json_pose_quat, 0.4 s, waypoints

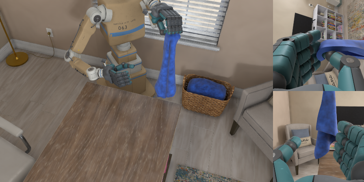R 592 -228 977, 62 75 25, 77 -64 2, 87, tips 0 -58 180, 43 54 183, 14 54 183, -14 54 183, -43 54 183. L 773 -45 1349, 95 7 -30, -26 -36 -90, 0, tips 0 16 180, 43 -5 183, 14 -5 183, -14 -5 183, -43 -5 183. Camera 1728 -751 2145, -61 31 -73, 45 89 0
{"right": {"position": [0.592, -0.228, 0.977], "rotation": [0.331, -0.553, -0.267, -0.717], "gripper": 0.087, "thumb": [0.000, -0.058, 0.180], "index": [0.043, 0.054, 0.183], "middle": [0.014, 0.054, 0.183], "ring": [-0.014, 0.054, 0.183], "little": [-0.043, 0.054, 0.183]}, "left": {"position": [0.773, -0.045, 1.349], "rotation": [0.356, -0.677, 0.440, -0.470], "gripper": 0.000, "thumb": [0.000, 0.016, 0.180], "index": [0.043, -0.005, 0.183], "middle": [0.014, -0.005, 0.183], "ring": [-0.014, -0.005, 0.183], "little": [-0.043, -0.005, 0.183]}}

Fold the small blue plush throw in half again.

{"right": {"index": [0.043, 0.054, 0.184], "middle": [0.014, 0.055, 0.183], "little": [-0.043, 0.054, 0.184]}, "left": {"position": [0.772, -0.045, 1.349], "rotation": [0.356, -0.677, 0.439, -0.471], "gripper": 0.001, "thumb": [0.000, -0.010, 0.167], "index": [0.043, 0.005, 0.179], "middle": [0.014, 0.005, 0.179], "ring": [-0.014, 0.005, 0.179], "little": [-0.043, 0.005, 0.179]}}
